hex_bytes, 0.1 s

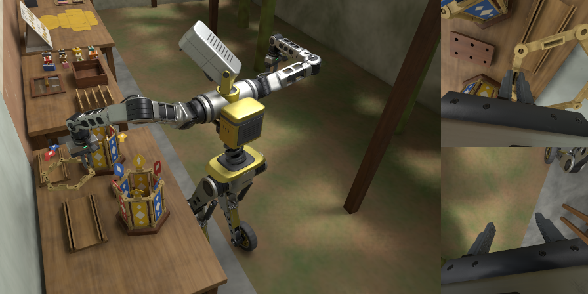R 345 940 1845, 0 100 0, -62 0 -79, 77. L -493 976 1051, 0 100 0, -82 0 -57, 10. Base. Camera 1233, 3 63 77, 100 -5 0

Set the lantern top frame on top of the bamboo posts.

8008008008008008004CB73C7758047F98067E8FFF800800800
